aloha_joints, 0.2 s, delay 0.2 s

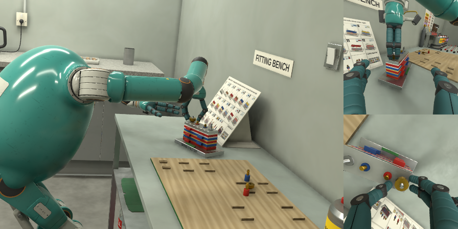R joints 109 36 -54 63 78 -104 -73, 629 -85 128, 1 0 -100, -50 86 0, 35, tips 0 -26 145, 12 25 147, -12 26 147. L joints 73 65 -59 111 15 4 144, 556 10 129, 42 -90 -9, -91 -42 0, 126, tips 0 75 145, 12 -74 147, -12 -74 147. Torso joints 369. Base. Camera -487 -1551 583, 55 80 -24, 84 -54 11
[1.266, 1.130, -1.028, 1.936, 0.261, 0.073, 2.511, 1.00, 0.000, 0.075, 0.145, 0.012, -0.074, 0.147, -0.012, -0.074, 0.147, 1.907, 0.636, -0.950, 1.094, 1.358, -1.813, -1.269, 0.28, 0.000, -0.026, 0.145, 0.012, 0.025, 0.147, -0.012, 0.026, 0.147, 0.369, 0.000, 0.000, 0.000]

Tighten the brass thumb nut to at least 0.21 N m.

[1.266, 1.130, -1.028, 1.936, 0.261, 0.073, 2.512, 1.00, 0.000, 0.075, 0.145, 0.012, -0.074, 0.147, -0.012, -0.074, 0.147, 1.914, 0.639, -0.969, 1.089, 1.375, -1.801, -1.935, 0.28, 0.000, -0.027, 0.145, 0.012, 0.026, 0.146, -0.012, 0.026, 0.147, 0.369, 0.000, 0.000, 0.000]
